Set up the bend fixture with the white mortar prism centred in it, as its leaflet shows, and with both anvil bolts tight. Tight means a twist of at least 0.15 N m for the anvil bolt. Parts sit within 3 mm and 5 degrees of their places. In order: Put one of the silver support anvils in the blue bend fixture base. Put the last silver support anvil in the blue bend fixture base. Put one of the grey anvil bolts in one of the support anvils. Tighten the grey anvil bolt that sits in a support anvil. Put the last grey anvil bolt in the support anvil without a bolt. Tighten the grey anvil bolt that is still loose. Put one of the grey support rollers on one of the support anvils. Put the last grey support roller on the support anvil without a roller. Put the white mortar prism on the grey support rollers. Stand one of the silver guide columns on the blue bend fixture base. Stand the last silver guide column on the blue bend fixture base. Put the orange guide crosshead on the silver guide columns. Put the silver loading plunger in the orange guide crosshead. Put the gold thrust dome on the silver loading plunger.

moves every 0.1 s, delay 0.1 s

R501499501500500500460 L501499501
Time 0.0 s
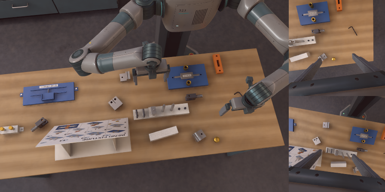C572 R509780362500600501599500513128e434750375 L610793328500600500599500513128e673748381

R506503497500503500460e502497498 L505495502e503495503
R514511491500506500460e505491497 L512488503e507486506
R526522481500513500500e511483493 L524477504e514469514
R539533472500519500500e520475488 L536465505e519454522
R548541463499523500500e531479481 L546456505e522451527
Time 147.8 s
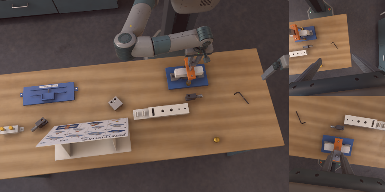C572 R565804398501600501401501489027e481740389 L653763361500600500599500512128e699719429

hold
R499501501
R498504501500500501500
R498506501
R499506501
R499506501
R500506502
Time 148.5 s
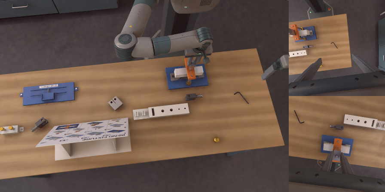C572 R565806398500600501401500489027e481742389 L653763361500600500599500512128e699719429

R499504502
hold
hold
hold
R500505501e500503499
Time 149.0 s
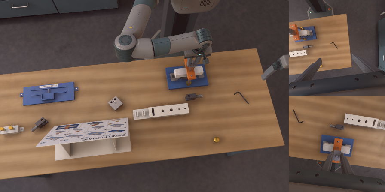C572 R565808398500600501401500488027e481743388 L653763361500600500599500512128e699719429

R500511501e500505499
R501517501
R500518501
R500516501
R499512501
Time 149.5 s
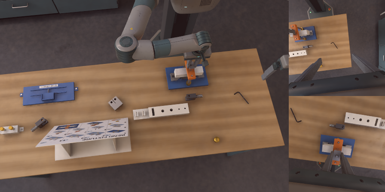C572 R565814398500600501401500488027e482745388 L653763361500600501599500512128e699719429

R499507501
R499504501500500500516
hold
hold
hold
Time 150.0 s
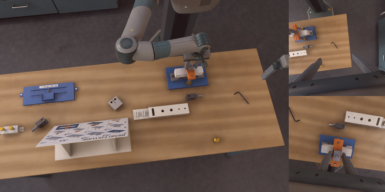C572 R565817398499600501401500488043e482747388 L653763362500600500599500512128e699719429

hold
hold
R500490501
R500480501
R500467500
R499459501
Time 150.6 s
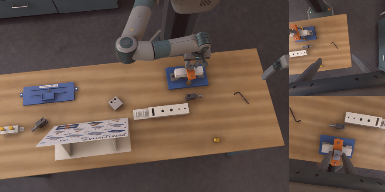C572 R565814398500600501401500488043e482746388 L653763361500600500599500512128e699719429

R499459501
R499465501
R499477501
hold
hold
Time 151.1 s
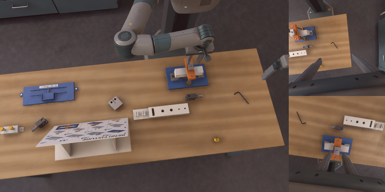C572 R565800398500600501401500488043e481738389 L653763361500600500599500512128e699719429

hold
R500499501
hold
B503498500
B512492500
B525484500
B536477499
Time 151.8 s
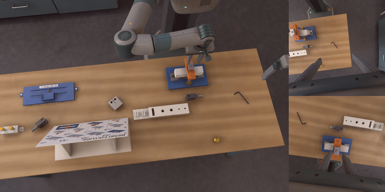C572 R565799397499600501401499488043e481737388 L653762361500600500599500512128e698719427

B541474498
B540474498
B534479499
B522486500
hold
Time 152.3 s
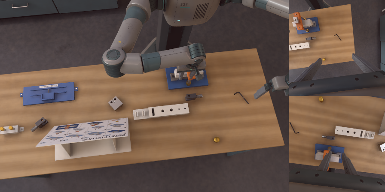C572 R554801376500600502401500489043e470737368 L642764339500600501599500511128e687719406

hold
hold
hold
hold
hold
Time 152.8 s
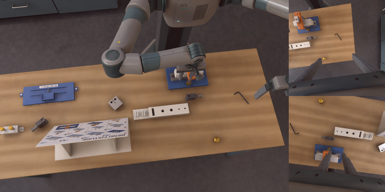C572 R553799374499600501401499489043e470737366 L641762338500600500599500511128e687719405

hold
hold
hold
hold
hold
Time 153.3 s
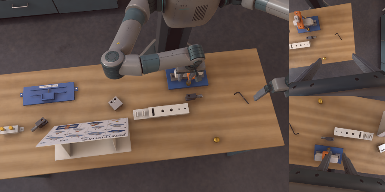C572 R553800374499600501401500489043e469737366 L641763337500600500599500511128e687719404

hold
hold
R489500500 L494508498500499500460
R477500498 L489519493500499500460
R458501495 L481535486500498500460
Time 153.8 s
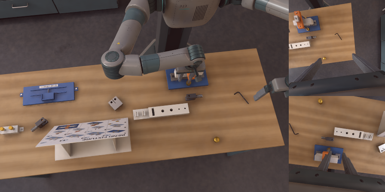C572 R553800373499600501401500489043e469737366 L641763337500600501599500511128e686719404

R443502492 L475547480500497500460
R431503491499500500500 L470557476500496500466
R426504491 L467561474499495500500
R425504492499500500500e432514542 L467565473499495500500e474530471
R425503492e436514546 L467566472499495500500e471531471
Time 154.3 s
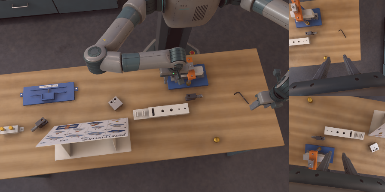C572 R534801370500600501401500489043e448742375 L633779330500600501599500515054e681728396

R427503493e441513548 L468567472499495500500e468533471
R432503494 L467566472499495500500e465534472
R443503496 L467567472499496500500
R456501497 L467566471499496500500
R473500498 L468567471499496500500
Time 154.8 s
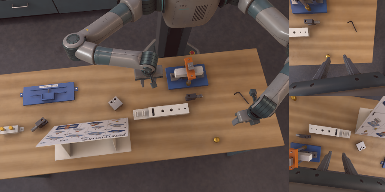C572 R503803366501600500401501489043e424747393 L618808317500600501597499522054e669740385

L469566472499495500500
L470563474499495500500
R501499501499500500500 L472558477499496501500
L479547483499497500500
L487535489
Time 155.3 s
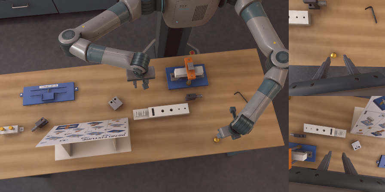C572 R496803365500600500401500489043e420748398 L605834306500600502596499528054e651756376

L495520495
L499509499
hold
L501500501
hold
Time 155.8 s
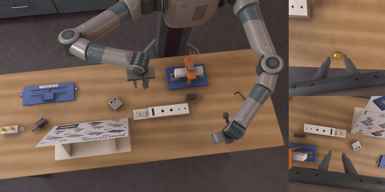C572 R497803366500600499401500489043e419748398 L602843303500600501596499530054e645762374

hold
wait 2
L502499502
R502498502 L503499502
hold
hold
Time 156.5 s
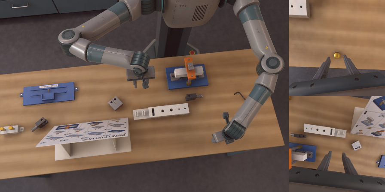C572 R497803366500600499401500489043e419748398 L602844303501600501596499530054e646762374

R501499501
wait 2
L501506502499500501500
L500514503
L501521504
L500523503
L501519503
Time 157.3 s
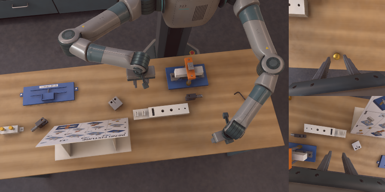C572 R497803366500600499401500489043e420748398 L603847303500600500596500530054e647764375

L500515502
hold
L501503502
hold
L501500502500499500460
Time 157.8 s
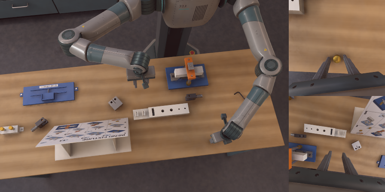C572 R497803366500600499401500489043e420748398 L602853303500600500596500530054e646768375

L501499501500499500460
L501499501500500500461
hold
hold
L501495501
L501490502
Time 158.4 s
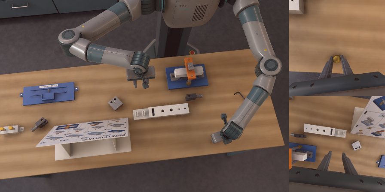C572 R497803366500600499401500489043e420748398 L603853303500600500595500530031e646768375

L501481502
L501476502
L501479501
hold
L501494501
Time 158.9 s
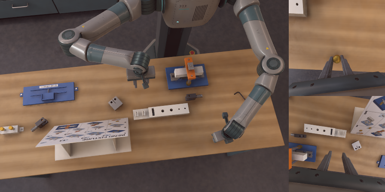C572 R497803366500600499401500489043e420748398 L603847303500600500596500530031e648764375

hold
hold
hold
L498490510
L494481520
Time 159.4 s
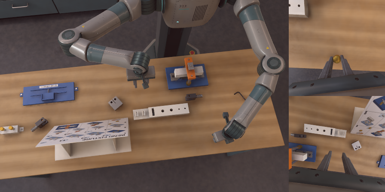C572 R497803366500600499401500489043e420748398 L603846303500600500595500530031e647764375

L489467533
L484456543e522469507
L481449550e522463509
L480445555
L480444557
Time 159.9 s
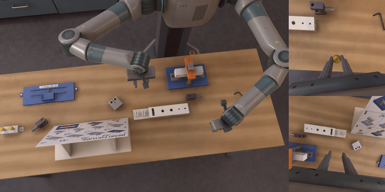C572 R497803366500600499401500489043e419748398 L598834315500600499595500530031e656754377

L481443558
L480443559
L480445561
L477449564
L475455568e499467508
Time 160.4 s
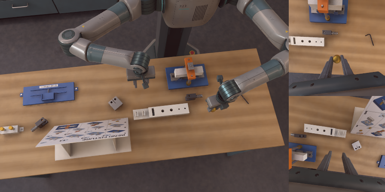C572 R497803366500600499401500489043e419748398 L589810339500600499595500530031e662739382

L474464571e495469507
L474473574e493472506
L474482576e489478503
L473490578e484481501
L472496579e478483498
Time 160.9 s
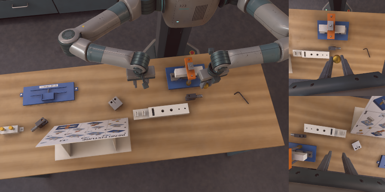C572 R497803366500600499401500489043e420748398 L578798367500600499595500530031e661727385

L472502579e472485496
L475512572e469492493
L479522562e469499491
L485528544
L491527527
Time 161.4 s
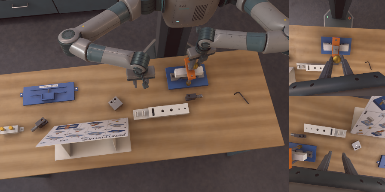C572 R497803366500600499401500489043e420748398 L568801393500600499595500530031e651721384

L496519514
hold
hold
hold
hold
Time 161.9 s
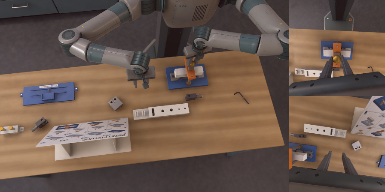C572 R497803366500600499401500489043e420748398 L566808399500600500595500530031e646724381

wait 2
L501501500
L500504499
L500506499
L500506500
L500506501
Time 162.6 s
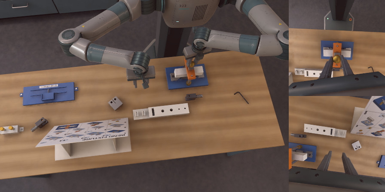C572 R497803366500600499401500489043e420748398 L565809399500600500595500530031e646725381

L501506501
L501506501
L501505500
hold
hold
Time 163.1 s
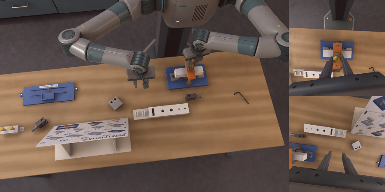C572 R497803366500600499401500489043e420748398 L565812399500600500595500530031e646727380

hold
L501501501500500500523
hold
hold
hold
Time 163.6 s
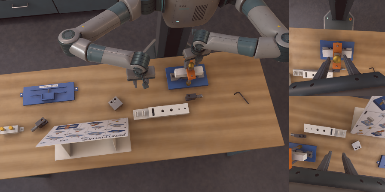C572 R497803366500600499401500489043e420748398 L565813399500600500595500530054e646727380

L501494502
L502484501
L510472503
L524463507
L540459512e545476524
L553458516e558477531
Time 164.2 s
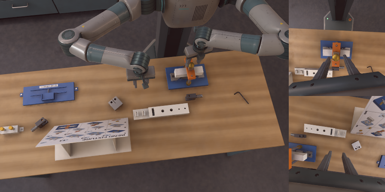C572 R497803366500600499401500489043e420748398 L568806399500600500595500530054e649723382

L560459518e564480537
L562460518e566485540
L556465517e559490539
L545471514
L531480510
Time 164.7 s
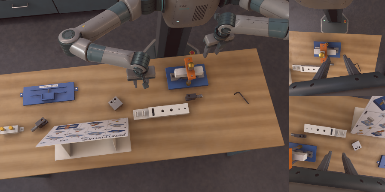C572 R497803366500600499401500489043e420748398 L589790405499600500595501530054e673715397

L517488506
hold
hold
hold
hold
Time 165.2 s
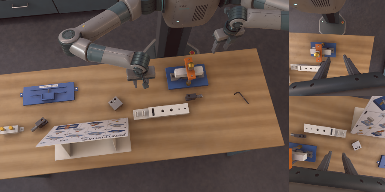C572 R497803366500600499401500489043e420748398 L597785408500600500595500530054e681714403

hold
hold
hold
hold
hold
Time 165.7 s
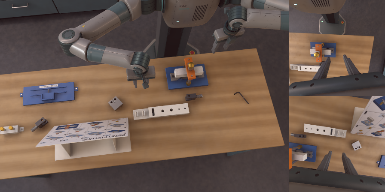C572 R497803366500600499401500489043e420748398 L597785408500600500595500530054e681714403

hold
hold
hold
hold
hold
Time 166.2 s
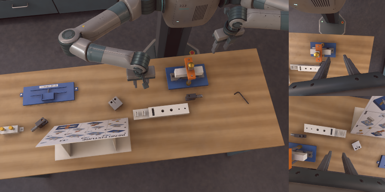C572 R497803366500600499401500489043e420748398 L597785408500600500595500530054e681714403

done
